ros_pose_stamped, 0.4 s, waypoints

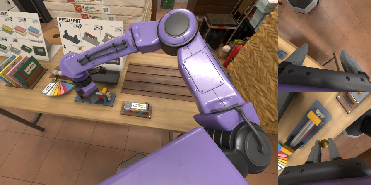R 485 26 122, 0 0 -100, -94 -35 -1, 24. L 371 416 253, 0 0 -100, 0 100 0, 94. Base. Head -27 56. Camera 113 -32 617, 50 -25 -83, -45 -89 0
right_pose: {position: {x: 0.4853, y: 0.0263, z: 0.1217}, orientation: {x: -0.820, y: 0.572, z: -0.001, w: 0.003}}
right_gripper: {position: 0.0237}
left_pose: {position: {x: 0.3711, y: 0.4159, z: 0.2534}, orientation: {x: 0.000, y: 1.000, z: 0.000, w: 0.000}}
left_gripper: {position: 0.0940}
base: {forward: 0.0000, left: 0.0000, turn_left: 0.000}
head: {pan: -0.471, tilt: 0.979}

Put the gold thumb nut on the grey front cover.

right_pose: {position: {x: 0.4552, y: -0.0341, z: 0.1243}, orientation: {x: -0.936, y: 0.351, z: -0.002, w: 0.001}}
right_gripper: {position: 0.0180}
left_pose: {position: {x: 0.3711, y: 0.4160, z: 0.2533}, orientation: {x: 0.000, y: 1.000, z: 0.000, w: 0.000}}
base: {forward: 0.0001, left: 0.0000, turn_left: 0.000}
